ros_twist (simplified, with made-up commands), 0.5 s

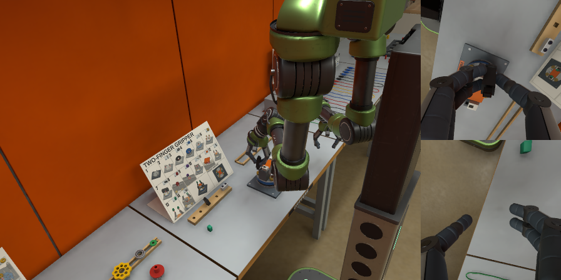R 240 -440 921, 0 0 -100, 91 42 0, 54, tips 0 -36 146, 12 35 147, -12 35 147. L 404 -88 989, -1 1 -100, 95 30 0, 11, tips 0 13 145, 12 -14 147, -12 -15 146. Base. Camera -219 866 1883, 57 -61 -56, -77 -63 -10

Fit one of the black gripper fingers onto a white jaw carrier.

right_twist: {linear: {x: 0.000, y: -0.001, z: 0.000}, angular: {x: 0.00, y: 0.00, z: 0.00}}
right_gripper: {position: 0.054}
right_thumb: {thumb_x: 0.000, thumb_y: 0.000, thumb_z: 0.000}
right_index: {index_x: 0.000, index_y: 0.000, index_z: 0.000}
right_middle: {middle_x: 0.000, middle_y: 0.000, middle_z: 0.000}
left_twist: {linear: {x: -0.003, y: -0.060, z: -0.017}, angular: {x: 0.01, y: 0.00, z: -0.34}}
left_gripper: {position: 0.000}
left_thumb: {thumb_x: 0.000, thumb_y: 0.000, thumb_z: 0.000}
left_index: {index_x: 0.000, index_y: 0.000, index_z: 0.000}
left_middle: {middle_x: 0.000, middle_y: 0.000, middle_z: 0.000}
cmd_vel: {linear: {x: 0.000, y: 0.000}, angular: {z: 0.000}}
